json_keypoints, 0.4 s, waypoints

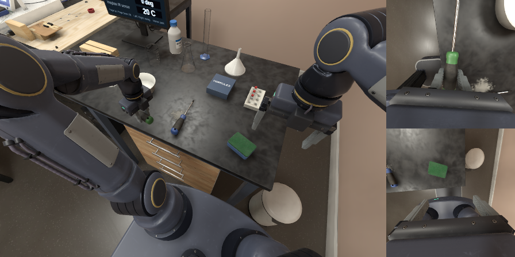R 318 -61 254, 0 0 -100, 0 -100 0, 110. L 311 399 63, 0 0 -100, 99 -16 0, 33. Camera 35 33 593, 49 25 -83, 45 -89 0
{"right": {"points": [318.6, -60.4, 374.2, 318.3, 4.4, 254.1, 318.3, -125.6, 254.3]}, "left": {"points": [310.9, 399.0, 182.5, 337.0, 395.2, 62.5, 285.1, 403.6, 62.5]}}

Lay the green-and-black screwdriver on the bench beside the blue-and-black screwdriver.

{"right": {"points": [318.3, -60.5, 374.3, 318.2, 4.4, 254.2, 318.1, -125.6, 254.3]}, "left": {"points": [313.6, 386.7, 200.6, 323.1, 384.3, 80.6, 303.9, 389.7, 80.6]}}
